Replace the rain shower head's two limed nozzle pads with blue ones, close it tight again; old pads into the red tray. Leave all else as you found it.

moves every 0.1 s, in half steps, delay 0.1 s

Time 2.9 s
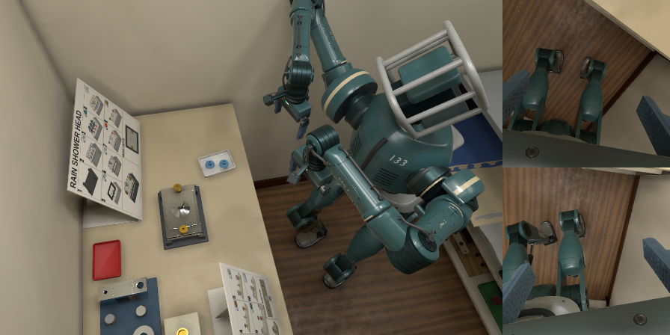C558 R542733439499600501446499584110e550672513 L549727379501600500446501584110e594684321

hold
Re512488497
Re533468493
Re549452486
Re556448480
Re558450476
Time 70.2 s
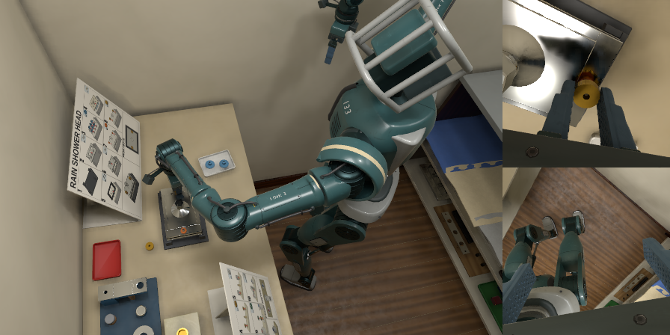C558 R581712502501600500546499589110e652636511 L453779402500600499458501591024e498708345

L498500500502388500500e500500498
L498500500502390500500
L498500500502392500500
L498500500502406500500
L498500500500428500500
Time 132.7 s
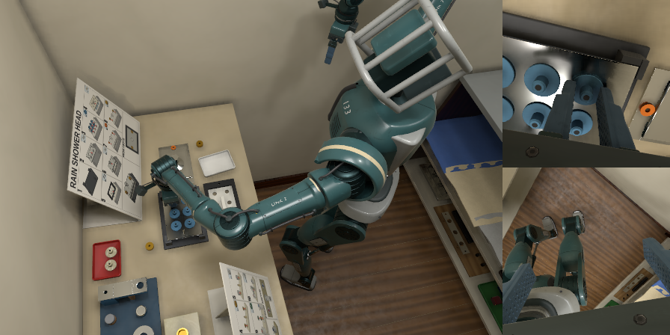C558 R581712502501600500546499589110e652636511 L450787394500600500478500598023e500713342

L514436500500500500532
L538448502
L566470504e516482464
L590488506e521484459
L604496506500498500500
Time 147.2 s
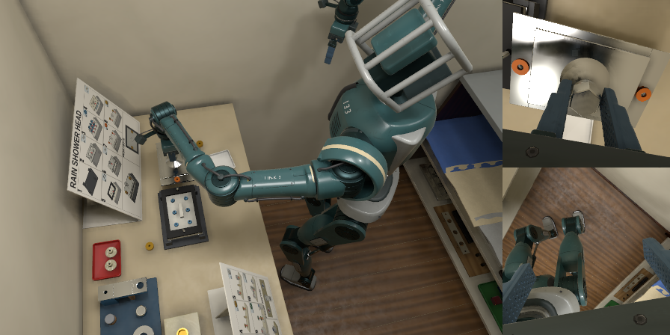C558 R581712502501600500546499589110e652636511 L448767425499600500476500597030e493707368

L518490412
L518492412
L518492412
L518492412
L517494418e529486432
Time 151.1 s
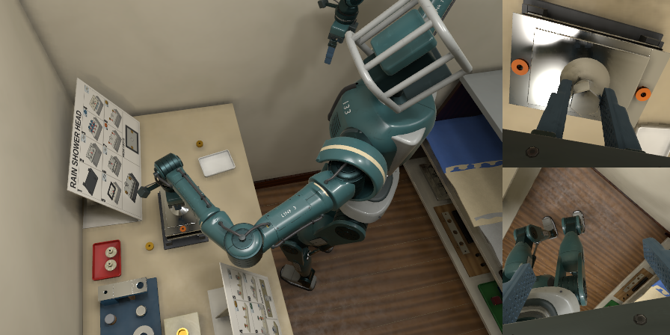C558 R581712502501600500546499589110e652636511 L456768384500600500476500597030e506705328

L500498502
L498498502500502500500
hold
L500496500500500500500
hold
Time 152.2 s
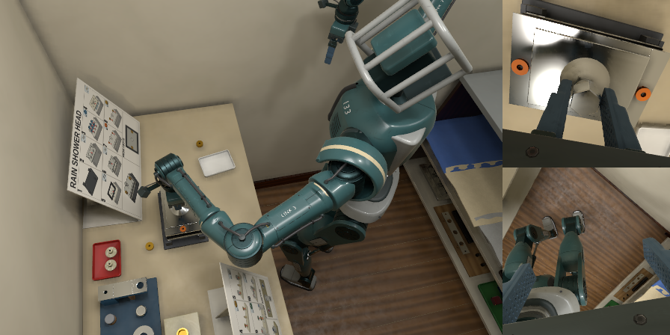C558 R581712502501600500546499589110e652636511 L456769384500600500477500597030e506705328

L500506500
hold
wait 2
L500500500
L500502500
L500506500
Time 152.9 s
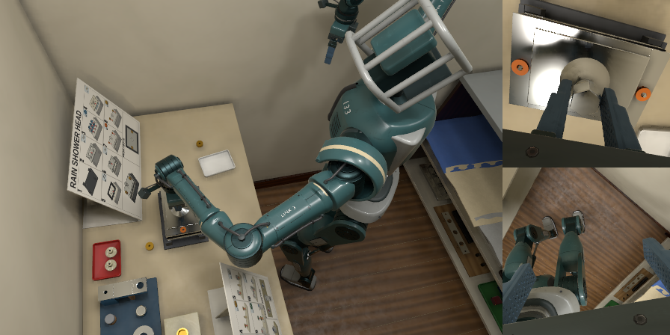C558 R581712502501600500546499589110e652636511 L456771384500600500477500597030e506706329

L500508500
L500508500
L500508500
L500510500
L500498500502500500500
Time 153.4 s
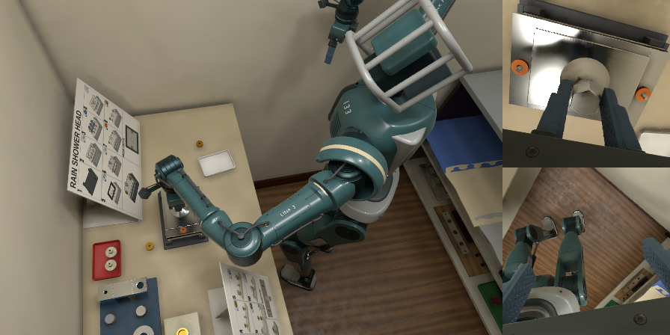C558 R581712502500600500546499589110e652636511 L456772384500600499477501597030e506706329

hold
hold
hold
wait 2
L502500500
L502502500
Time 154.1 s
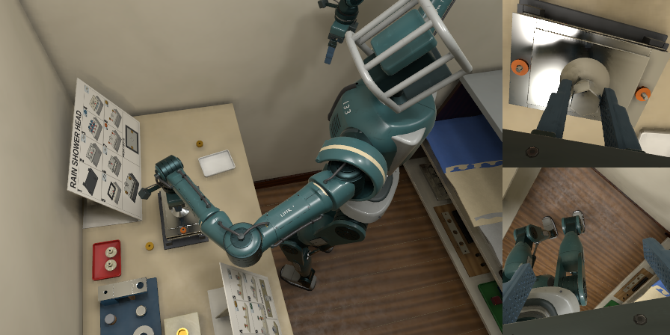C558 R581712502501600500546499589110e652636511 L456772384500600499477501597030e506706329

L502502500502498500500
L500498502
L498496502
L496496501500502500500
L496498497
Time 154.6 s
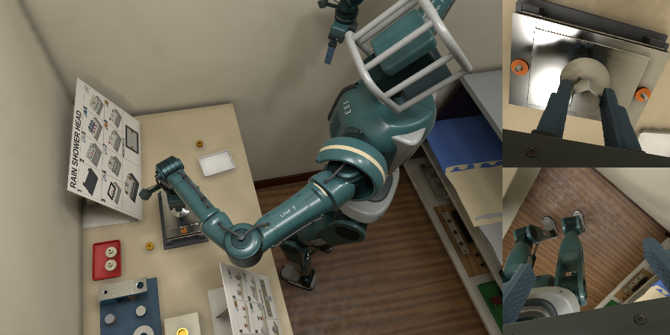C558 R581712502501600500546499589110e652636511 L457772384500600500476500597030e506706329

L499498496
L501498494500500502500
L503498496
L504498499
L504498501
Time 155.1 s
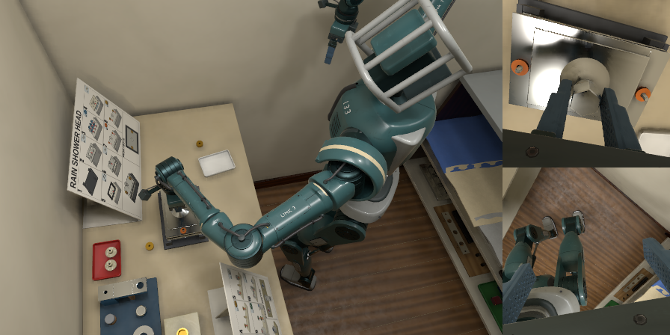C558 R581712502501600500546499589110e652636511 L456772384500600500476499597030e506706328

L502498502
L499498504
L498498502
hold
hold
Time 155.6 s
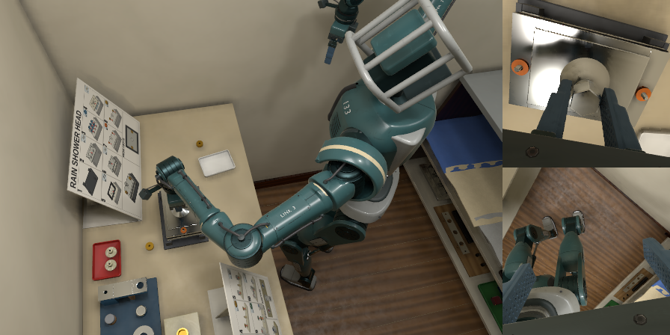C558 R581712502501600500546499589110e652636511 L457772384500600500476500597030e506706329

hold
L500500500
L500504500
L500506500
hold
hold
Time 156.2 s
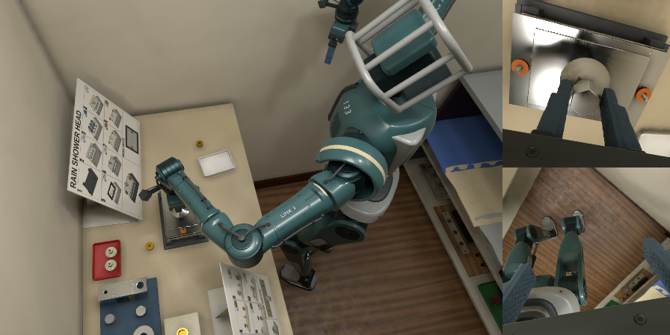C558 R581712502500600500546499589110e652636511 L456773384500600501476499597030e506707328

L500498500500500500500
hold
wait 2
L500500500500500500515
L500500500500500500514
hold
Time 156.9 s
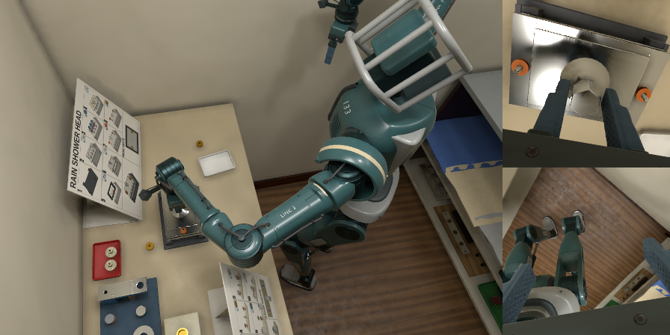C558 R581712502501600500546499589110e652636511 L456773384500600501476499597038e506707328

hold
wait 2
L500488500498500500500
L500474500
L493464493
L485470479500496500496
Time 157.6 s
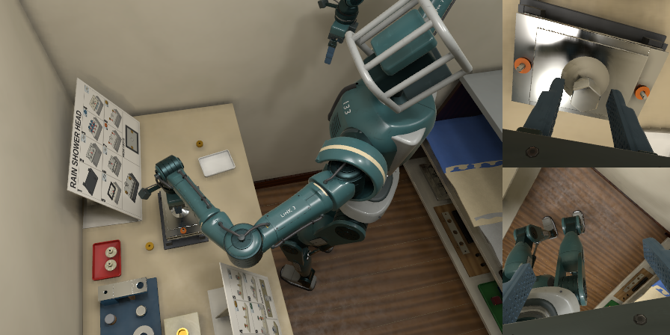C558 R581712502501600500546499589110e652636511 L456770384500600500476500597044e506706329

L470492461500494500500
L456516446500492500500
L444534432500492498500
L439540426500490500500
L437542423500490500500
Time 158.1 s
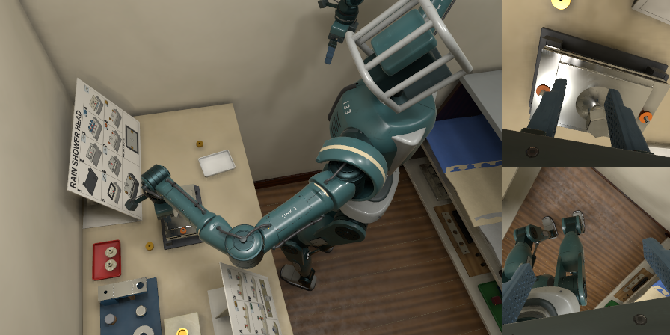C558 R581712502501600500546499589110e652636511 L447770373500600500471500596040e507706328

L440546428500490502500
L456556446500492502500
L472564469e488520526
L488556488
L497540495
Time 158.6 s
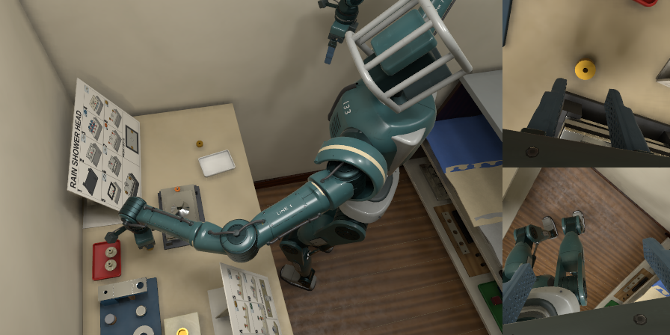C558 R581712502500600500546499589110e652636511 L435784357500600501464500593040e504711334

L500522500
hold
hold
hold
L500514500500500500496
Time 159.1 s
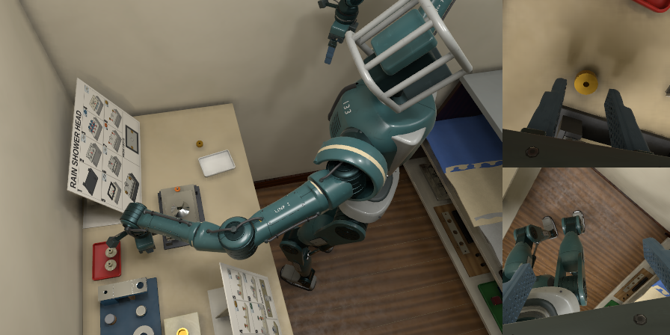C558 R581712502501600500546499589110e652636511 L434789357500600500464500593040e503713336

L500528502
L502534502
L500530502
L500518500
L500506500
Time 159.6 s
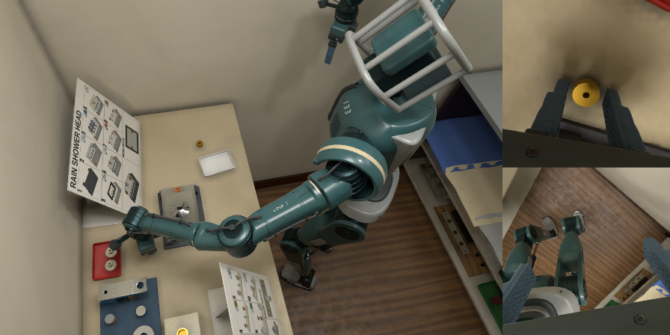C558 R581712502501600500546499589110e652636511 L434796357500600500464500593036e503716338

hold
L500500500500500500482
L500500500
hold
hold
hold
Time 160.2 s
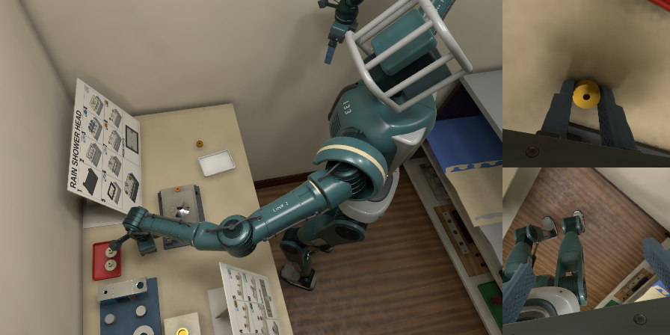C558 R581712502501600500546499589110e652636511 L434796357500600500464500593025e503716338

hold
L500482500500492500491
L504464501500482500500
L514440502500462500500
L532424505500444498500
L561424510500430498500
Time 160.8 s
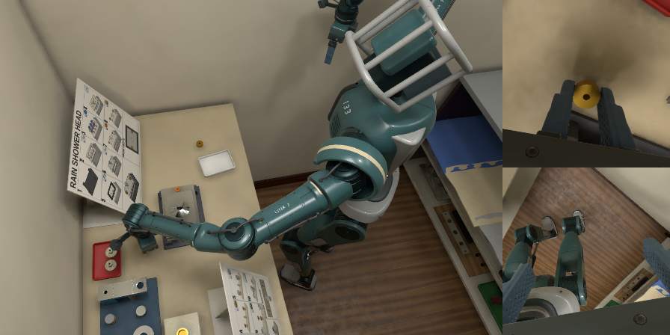C558 R581712502501600500546499589110e652636511 L435789357500600500452500587025e504713334

L589436516500424498500
L596454517500428498500
L589472516502438498500
L565494512502452498500
L540508506500466498500
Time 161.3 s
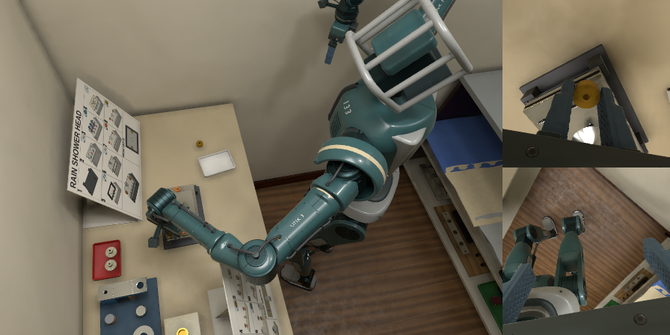C558 R581712502501600500546499589110e652636511 L456774361499600500410499543025e515705318

L518510503500482498500
hold
hold
hold
L502500502
L501502506
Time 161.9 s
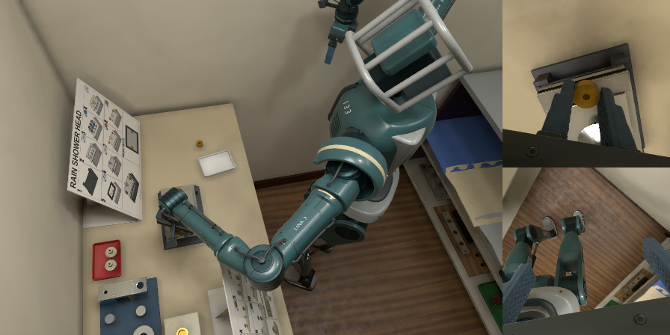C558 R581712502501600500546499589110e652636511 L461775362500600500404500528025e518705315

L502502511
L502502511e495494503
L504502511
L502502511
L503506509
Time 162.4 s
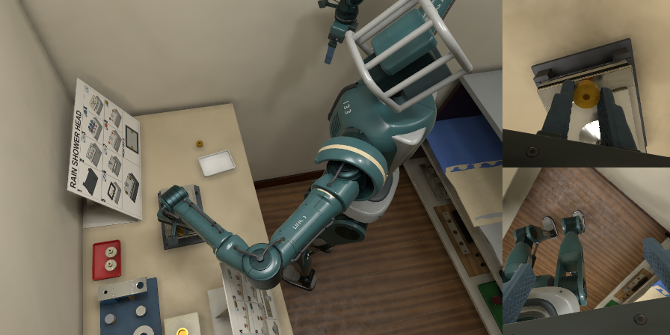C558 R581712502500600500546499589110e652636511 L461776363500600500404500528025e517704316

L503506507
L501508506
L500508502
L500510500
L500510500
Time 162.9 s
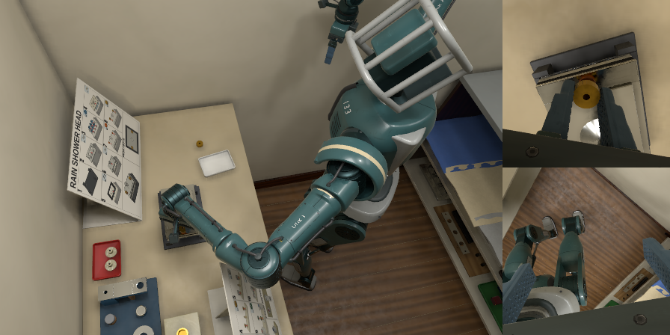C558 R581712502501600500546499589110e652636511 L462778366500600500404500528025e516705317

L500508500
L500504500
L500500500
hold
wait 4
L500500500500526500500
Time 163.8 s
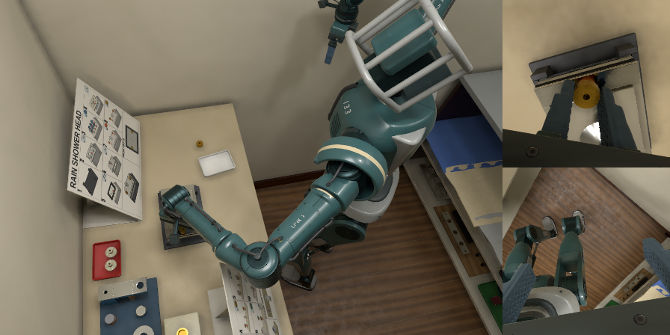C558 R581712502501600500546499589110e652636511 L462779366500600500404500528025e516705317

L500500500500556500500
L500500500500584500500
L500500500500600502500
L500500500500610502500
L500500500500612502500
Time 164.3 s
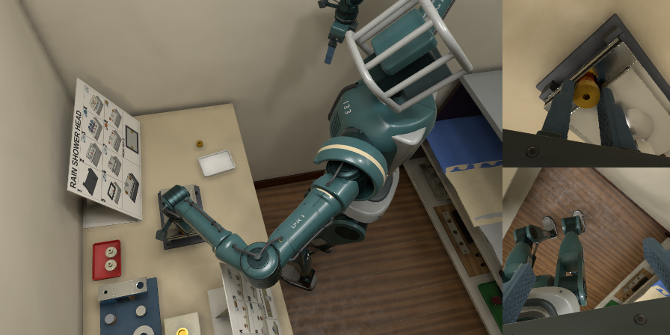C558 R581712502501600500546499589110e652636511 L462779366500600500426500567025e516705317

L500500500500612502500
L500500500500612502500
L500500500500612502500e498496502
L500500500498610502500
L500500500498610502500
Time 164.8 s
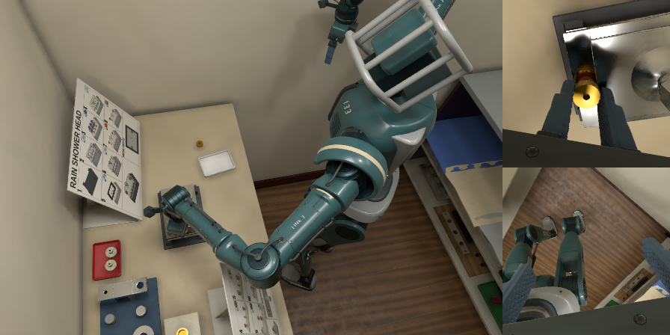C558 R581712502500600500546499589110e652635511 L462779365500600500527500596025e516705317

L500500500498612502500
L500500500498612502500
L500500500498612502500
L500500500500612502500e498492500
L500500500500612502500
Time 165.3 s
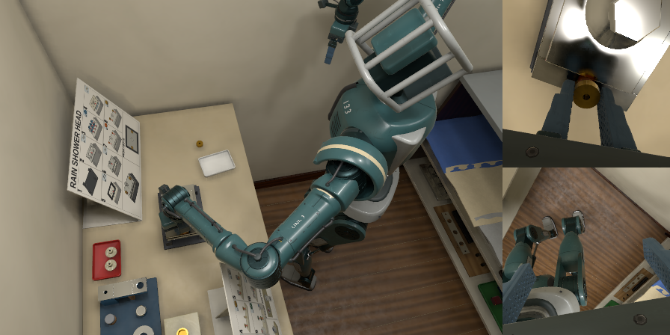C558 R581712502501600500546499589110e651635511 L462779365500600500593500538025e516706317

L500500500500612502500
L500500502499612504500
L500500502499612504500
L502500500500612502500
L502500500500612502500
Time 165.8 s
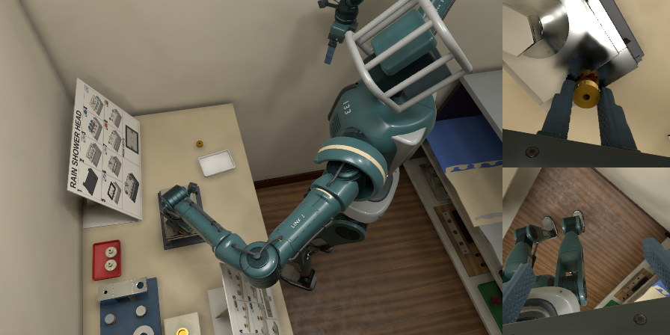C558 R581712502501600500546499589110e652636511 L462779365500600500575500434025e516705317

L502500500500612502500
L502500500500612502500
L502500500500608502500
L502500500500594500500e498496502
L502500500498572500500
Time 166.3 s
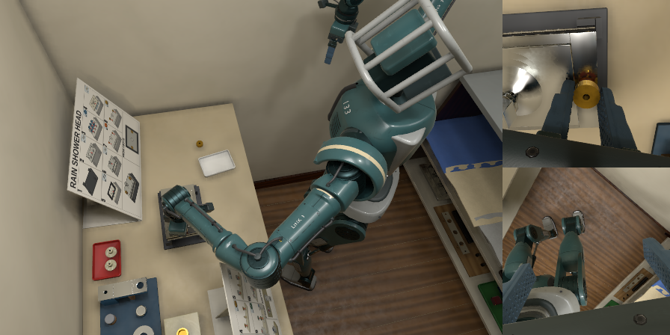C558 R581712502501600500546499589110e652636511 L462779365500600500484500401025e516705317

L502500500498542500500
hold
L500500500500502500500
hold
hold
L500500500500474500515
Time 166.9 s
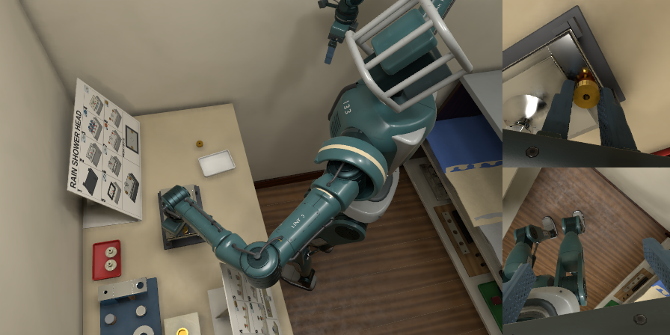C558 R581712502501600500546499589110e652635511 L462779365500600500451500413025e516705317

L500500500500444500508
L500500500500416498500
L500500500500400498500
L500500500500392500500
L500500500500390500500e500492498
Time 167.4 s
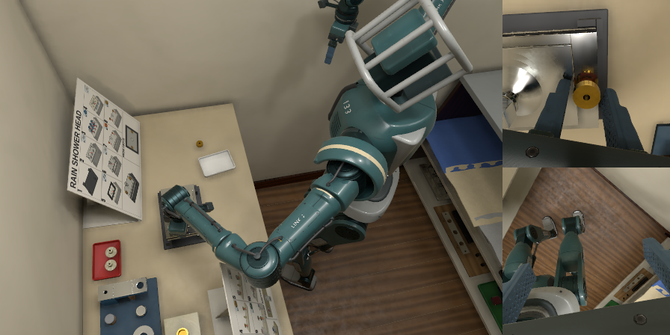C558 R581712502501600500546499589110e652635511 L462779366500600500504500400033e516705317

L500500498500388500500
L500498500502388500500
L502500500502390498500
L500500500500390498500
L500500500500388498500
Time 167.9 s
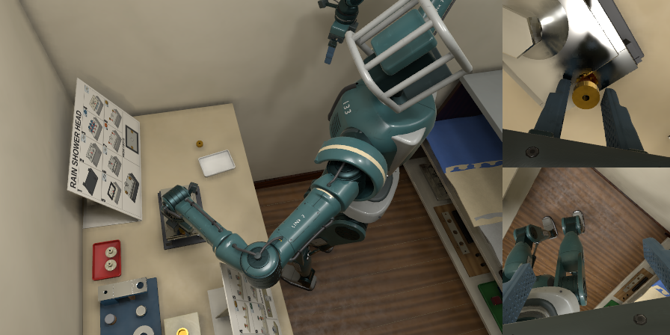C558 R581712502501600500546499589110e652636511 L462779366500600500586501449033e516705317

L500500500500388500500
L500500500500390500500
L500500500502390498500
L500500500502390498500
L500500498500390500500e498496502
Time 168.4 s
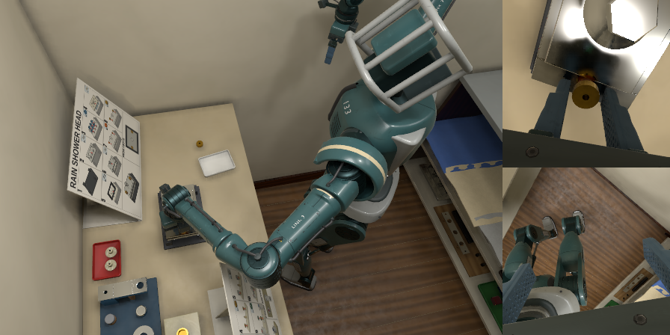C558 R581712502501600500546499589110e652636511 L462779366500600500589500546033e516705317

L500500500500390500500
L500500502502388500500
L500502500502388498500
L500500500500390498500
L500500500500390498500
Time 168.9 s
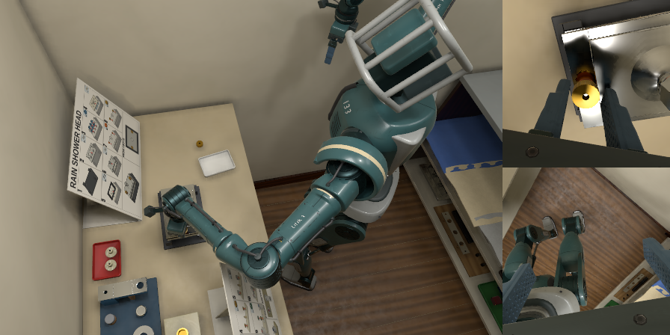C558 R581712502501600500546499589110e652635511 L462779365500600500509500600033e516705317

L500500500500390500500
L500500500500390500500e500492498
L500500500502390500500
L500498500502388500500
L500500500500388498500
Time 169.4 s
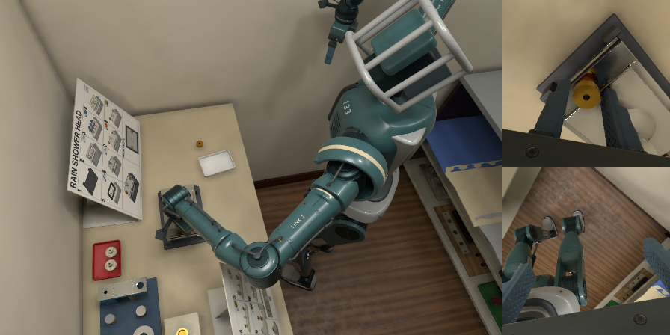C558 R581712502501600500546499589110e652636511 L462779365500600500421500562033e516705317

L500500500500390498500
L500500500502394500500
L500500500500408500500
L500500500500432500485
L500500500500484500500
